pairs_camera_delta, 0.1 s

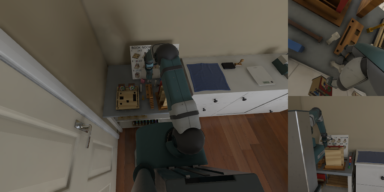R 58 -188 1035, 10 -14 99, -13 98 15, 26, tips 15 33 124, 23 73 100, 5 75 105. Base. Head -3 61. Camera 1651, 0 -48 -88

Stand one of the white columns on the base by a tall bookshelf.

position x=+0 y=-1 z=+1 rotation rx=+0.1 ry=+0.0 rz=+0.0 grip=+1 thumb thumb_x=+0 thumb_y=+0 thumb_z=+0 index index_x=+0 index_y=+1 index_z=+0 middle middle_x=+0 middle_y=+1 middle_z=+0 | base forward=+0 left=+0 turn_left=+0.0 | head pan=+0.1 tilt=+0.0
